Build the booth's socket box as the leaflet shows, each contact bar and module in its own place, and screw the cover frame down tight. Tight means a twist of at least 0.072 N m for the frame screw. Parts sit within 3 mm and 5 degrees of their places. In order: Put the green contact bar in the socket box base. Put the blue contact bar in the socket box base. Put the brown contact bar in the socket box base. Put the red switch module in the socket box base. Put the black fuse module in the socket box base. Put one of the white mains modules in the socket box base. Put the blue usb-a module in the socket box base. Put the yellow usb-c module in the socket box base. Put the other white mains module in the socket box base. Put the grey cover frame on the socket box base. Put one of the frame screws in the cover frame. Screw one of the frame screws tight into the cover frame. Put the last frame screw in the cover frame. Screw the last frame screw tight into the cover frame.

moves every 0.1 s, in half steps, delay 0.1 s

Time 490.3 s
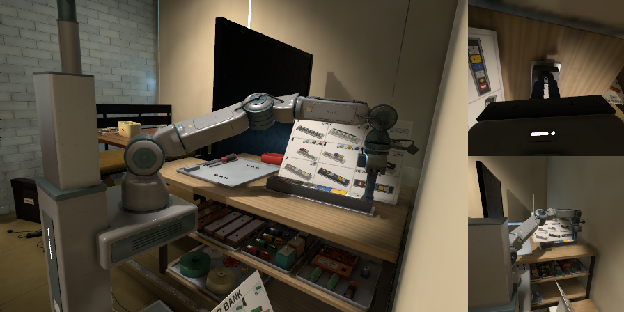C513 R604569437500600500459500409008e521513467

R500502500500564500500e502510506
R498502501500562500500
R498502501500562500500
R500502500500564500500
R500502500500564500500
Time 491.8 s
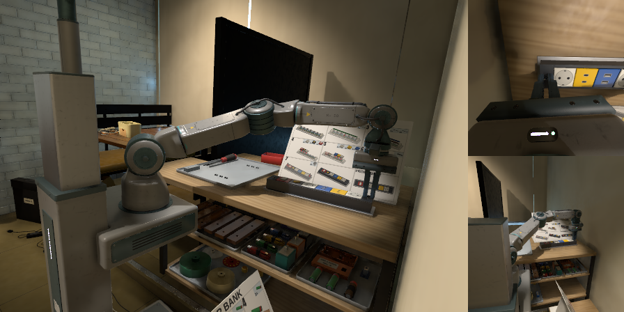C513 R604569437500600500413500549008e523517470

R500502500500538500500
R500502500500522500500
hold
hold
R500502500500498500514
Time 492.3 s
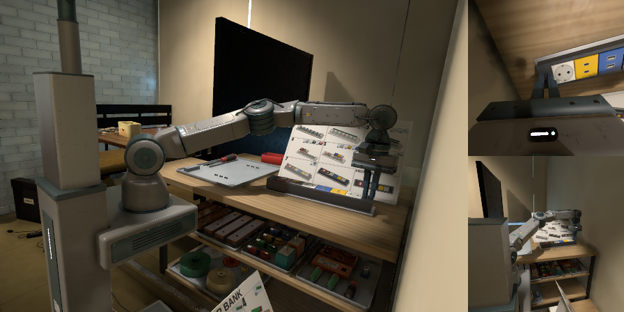C513 R604569437500600500427500568008e523518470

R500502500500498500508
hold
hold
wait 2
R500498500500480500500
R500498500500456500500
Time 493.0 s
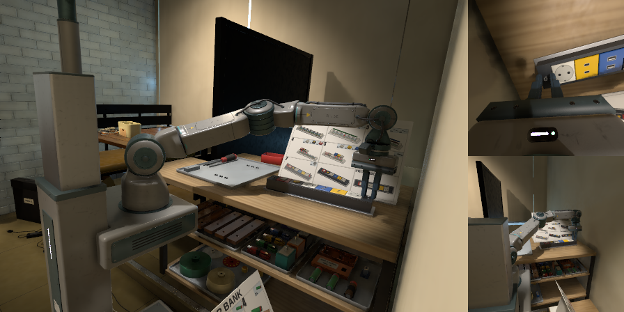C513 R604570437500600500426500568016e523518470

R500498500500426500500
R500500500500406500500e499496498
R500500500500394500500
R500500500500392500500
R500500500500392500500
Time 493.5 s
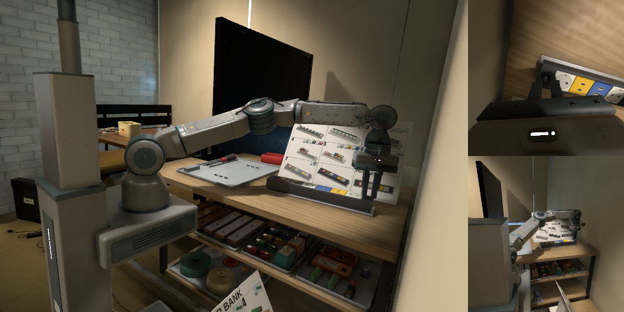C513 R604569437500600500402500520016e522516469

R500500500500392500500e499494496
R498500501500390500500
R500500500500390500500
R500498500500392500500
R500498500498392501500e498494494
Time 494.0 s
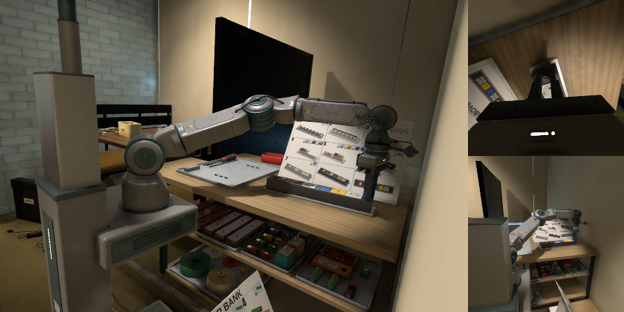C513 R604570437500600500433500426016e522513468

R498500501498392501500
R498500501500392500500
R499500498500392500500
R500498497500392500500e498494494
R500500500500392500500
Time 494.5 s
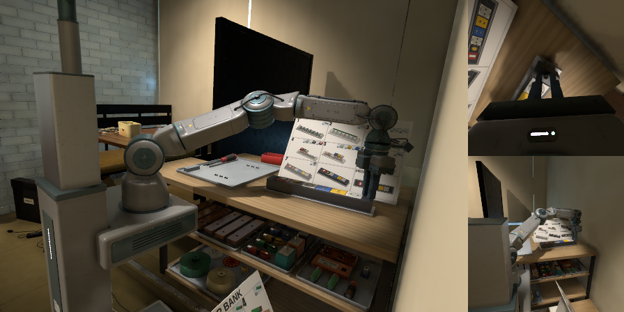C513 R604569437500600500520500402016e521511466

R500500500500392500500
R500498500500392500500
R500498500500396500500
R501500502500412500500e499496496
R500500500500434500500
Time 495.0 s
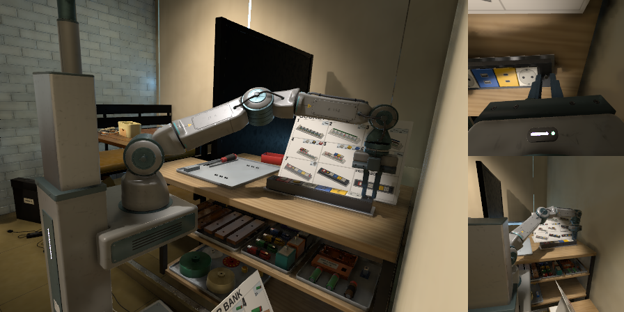C513 R604569437500600500591500458016e520508463

R500498500500464500500
hold
hold
R498500501500500500484
hold
